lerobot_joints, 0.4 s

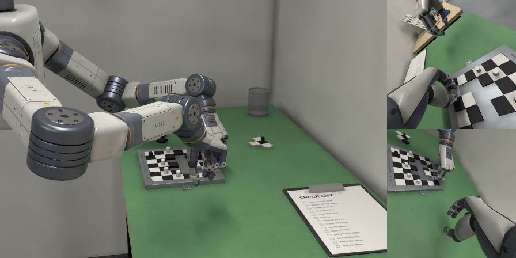R joints 66 68 -78 116 73 -48 8, 502 -232 903, 0 0 -100, 75 67 0, 30, tips 15 24 124, 24 70 125, 6 69 125, -10 40 66, -21 39 60. L joints 46 14 -45 79 65 -78 -42, 564 -4 837, 0 2 -100, -11 99 2, 6, tips 15 -37 124, 23 -58 125, 6 -58 125, -10 -42 59, -22 -40 54. Torso joints 688. Base. Camera 265 -1307 1432, 18 92 -35, 98 -20 0
{"right_j1.pos": 66.2, "right_j2.pos": 68.2, "right_j3.pos": -78.2, "right_j4.pos": 115.8, "right_j5.pos": 73.2, "right_j6.pos": -47.6, "right_j7.pos": 7.5, "right_grip.pos": 31, "right_thumb_x.pos": 14.7, "right_thumb_y.pos": 24.3, "right_thumb_z.pos": 124.3, "right_index_x.pos": 23.7, "right_index_y.pos": 69.5, "right_index_z.pos": 125.0, "right_middle_x.pos": 6.0, "right_middle_y.pos": 69.3, "right_middle_z.pos": 125.1, "right_ring_x.pos": -9.6, "right_ring_y.pos": 39.9, "right_ring_z.pos": 66.1, "right_little_x.pos": -21.1, "right_little_y.pos": 39.1, "right_little_z.pos": 59.7, "left_j1.pos": 46.3, "left_j2.pos": 13.7, "left_j3.pos": -45.3, "left_j4.pos": 78.6, "left_j5.pos": 64.7, "left_j6.pos": -77.7, "left_j7.pos": -42.5, "left_grip.pos": 7, "left_thumb_x.pos": 15.0, "left_thumb_y.pos": -36.7, "left_thumb_z.pos": 124.3, "left_index_x.pos": 23.4, "left_index_y.pos": -58.4, "left_index_z.pos": 125.0, "left_middle_x.pos": 6.3, "left_middle_y.pos": -58.0, "left_middle_z.pos": 125.2, "left_ring_x.pos": -10.1, "left_ring_y.pos": -41.8, "left_ring_z.pos": 58.9, "left_little_x.pos": -21.9, "left_little_y.pos": -40.3, "left_little_z.pos": 53.8, "t1.pos": 687.6, "forward.pos": 0.0, "left.pos": 0.0, "turn_left.pos": 0.0}

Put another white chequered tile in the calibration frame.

{"right_j1.pos": 66.2, "right_j2.pos": 68.2, "right_j3.pos": -78.2, "right_j4.pos": 115.8, "right_j5.pos": 73.2, "right_j6.pos": -47.6, "right_j7.pos": 7.5, "right_grip.pos": 31, "right_thumb_x.pos": 14.7, "right_thumb_y.pos": 24.5, "right_thumb_z.pos": 124.3, "right_index_x.pos": 23.7, "right_index_y.pos": 69.5, "right_index_z.pos": 125.0, "right_middle_x.pos": 6.0, "right_middle_y.pos": 69.1, "right_middle_z.pos": 125.0, "right_ring_x.pos": -9.6, "right_ring_y.pos": 39.8, "right_ring_z.pos": 66.1, "right_little_x.pos": -21.1, "right_little_y.pos": 39.4, "right_little_z.pos": 59.2, "left_j1.pos": 46.1, "left_j2.pos": 13.7, "left_j3.pos": -45.4, "left_j4.pos": 78.3, "left_j5.pos": 64.6, "left_j6.pos": -77.3, "left_j7.pos": -42.9, "left_grip.pos": 0, "left_thumb_x.pos": 14.9, "left_thumb_y.pos": -40.1, "left_thumb_z.pos": 123.2, "left_index_x.pos": 22.9, "left_index_y.pos": -56.7, "left_index_z.pos": 124.2, "left_middle_x.pos": 6.1, "left_middle_y.pos": -54.2, "left_middle_z.pos": 123.7, "left_ring_x.pos": -10.2, "left_ring_y.pos": -41.9, "left_ring_z.pos": 58.5, "left_little_x.pos": -21.6, "left_little_y.pos": -40.3, "left_little_z.pos": 53.9, "t1.pos": 687.6, "forward.pos": 0.0, "left.pos": -0.1, "turn_left.pos": 0.0}
